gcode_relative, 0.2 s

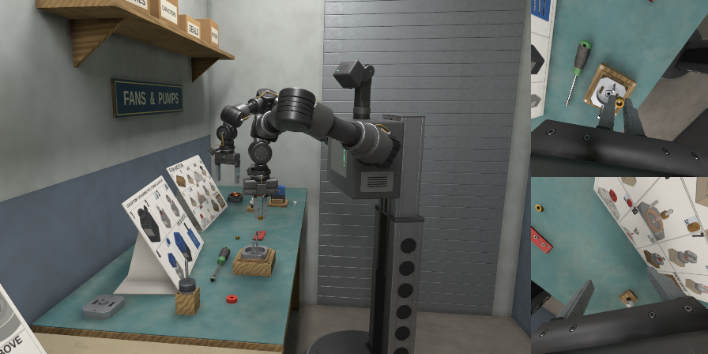R 554 -299 988, 0 0 -100, 77 -63 0, 94. L 454 216 967, 0 0 -100, -100 -4 0, 15. Base. Camera 573 1539 1344, -10 -98 -19, -99 10 0

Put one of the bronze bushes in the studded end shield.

T2 G91 G1 X10.3 Y28.8 Z-24.3 A0.0 B0.0 C0.0 S0.0
